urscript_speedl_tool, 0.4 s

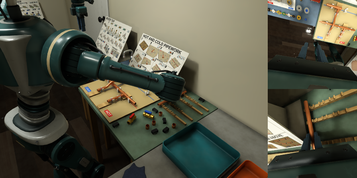R 223 659 843, 33 83 44, 56 20 -80, 14. L -296 320 1059, 0 100 0, 57 0 -82, 30. Base. Camera 683, 0 58 82, 100 -1 0

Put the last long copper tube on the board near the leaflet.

speedl(in_tool([0.008, -0.003, -0.033, 0.00, 0.00, 0.00]), a=5) # right
rq_move(254) # right
speedl(in_tool([0.000, 0.000, 0.000, 0.00, 0.00, 0.00]), a=5) # left
rq_move(185) # left
set_base([0.000, 0.000, 0.000])
